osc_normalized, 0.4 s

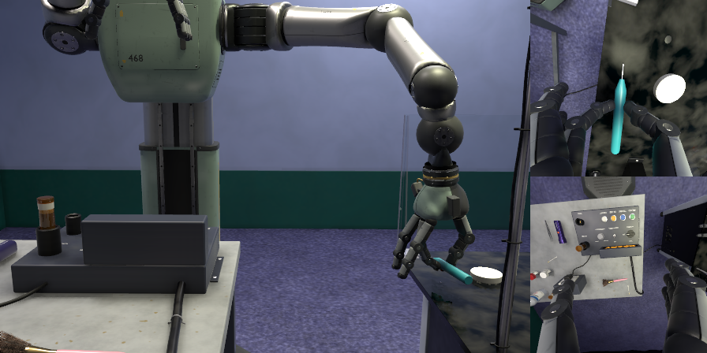R 556 64 426, 0 0 -100, 0 100 0, 126, tips 0 -75 145, 23 74 147, 0 74 147, -23 74 147. L 517 588 26, -2 10 -99, -13 99 10, 10, tips 0 16 144, 23 -78 145, 0 -12 146, -23 -85 142. Camera 1367 273 352, -98 -1 -20, -1 100 0

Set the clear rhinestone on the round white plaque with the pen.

[0.006, -0.001, -0.003, 0.000, 0.000, 0.000, -1.00, 0.000, 0.000, 0.000, 0.000, 0.000, 0.000, 0.000, 0.000, 0.000, 0.000, 0.000, 0.000, 0.045, -0.076, 0.058, 0.261, -0.309, 0.215, 1.00, 0.000, 0.000, 0.000, 0.000, 0.000, 0.000, 0.000, 0.000, 0.000, 0.000, 0.000, 0.000]
